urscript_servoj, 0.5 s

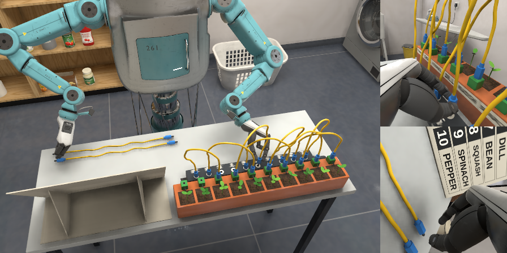R joints 47 82 -90 129 -3 -74 69, 355 -447 52, 3 -57 -82, 100 2 3, 12, tips 15 28 124, 15 66 126, 7 43 74. L joints 33 41 -59 105 -19 -81 152, 545 271 65, 75 -18 -64, -28 -96 -5, 2, tips 19 -35 124, 20 -58 127, 7 -46 62. Torso joints 332. Base. Camera 1203 -108 987, -68 13 -72, 20 98 -1
servoj([0.8192, 1.4242, -1.5672, 2.2456, -0.0594, -1.2846, 1.2049]) # right
rq_move(224) # right
set_thumb([0.015, 0.028, 0.124]) # right
set_index([0.015, 0.066, 0.126]) # right
set_middle([0.007, 0.043, 0.074]) # right
servoj([0.5684, 0.7095, -1.0353, 1.8301, -0.3275, -1.4168, 2.6568]) # left
rq_move(249) # left
set_thumb([0.019, -0.035, 0.124]) # left
set_index([0.020, -0.058, 0.127]) # left
set_middle([0.007, -0.046, 0.062]) # left
set_torso([0.332])
set_base([0.000, 0.000, 0.0000])

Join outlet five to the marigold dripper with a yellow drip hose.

rq_move(225) # right
set_thumb([0.016, 0.028, 0.124]) # right
set_index([0.015, 0.065, 0.125]) # right
set_middle([0.007, 0.044, 0.074]) # right
servoj([0.5580, 0.6964, -1.0391, 1.7994, -0.3450, -1.3964, 2.6717]) # left
rq_move(255) # left
set_thumb([0.020, -0.053, 0.118]) # left
set_index([0.020, -0.038, 0.118]) # left
